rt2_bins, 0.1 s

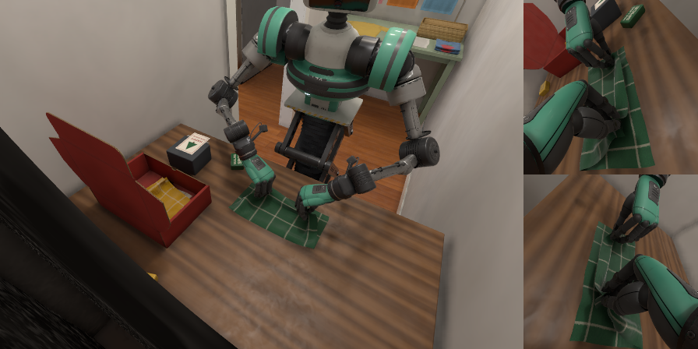R 454 -9 36, 2 5 -100, 23 97 5, 0, tips 14 35 126, 22 50 125, 4 50 127, -13 47 121, -27 49 110. L 456 147 38, 2 -5 -100, -25 97 -5, 0, tips 15 -38 126, 21 -51 126, 4 -50 126, -13 -47 122, -28 -49 109. Base. Camera 981 261 694, -63 -34 -70, -50 86 4

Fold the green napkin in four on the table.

0 127 128 127 128 128 128 255 128 128 128 128 128 128 128 128 128 128 128 128 128 128 128 128 128 128 128 128 128 254 128 128 128 128 128 128 128 128 128 128 128 128 128 128 128 128 128 128
